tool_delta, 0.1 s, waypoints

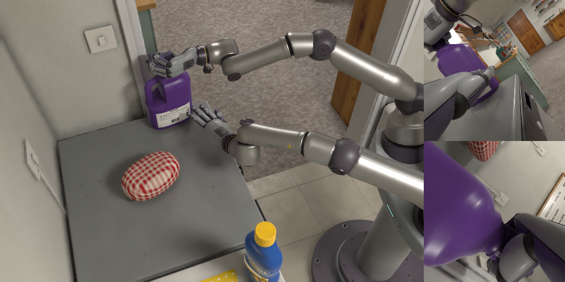R -244 886 1062, -92 -7 39, -39 -1 -92, 0, tips 15 38 132, 23 60 134, 6 48 130, -11 28 71. L -56 1157 954, -30 87 38, 53 49 -70, 34, tips 61 -114 82, 33 -159 105, 6 -170 110, -22 -160 106. Camera 2013, -4 78 63, 100 5 0

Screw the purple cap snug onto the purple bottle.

R503499498501502499500t500525490i499487495m500498499r500500500 L500500500500500500501t501500500i500500500m500500500r500500500
